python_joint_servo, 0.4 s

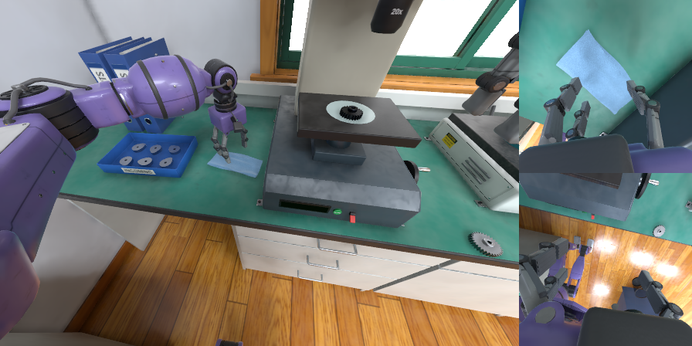R joints 146 103 -75 120 -55 112 -125, 411 -280 376, 0 0 -100, 0 -100 0, 128. L joints 101 64 -64 86 -95 87 -85, 676 185 71, 4 -2 -100, 76 -65 5, 82. Torso joints 359. Camera 201 13 481, 67 11 -74, 16 -99 0
right.servo_j([2.549, 1.797, -1.304, 2.086, -0.965, 1.948, -2.178])
right.gripper.move(0.128)
left.servo_j([1.760, 1.115, -1.119, 1.509, -1.655, 1.518, -1.482])
left.gripper.move(0.082)
torso.move(0.359)

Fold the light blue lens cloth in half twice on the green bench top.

left.servo_j([1.776, 1.116, -1.123, 1.504, -1.628, 1.552, -2.059])
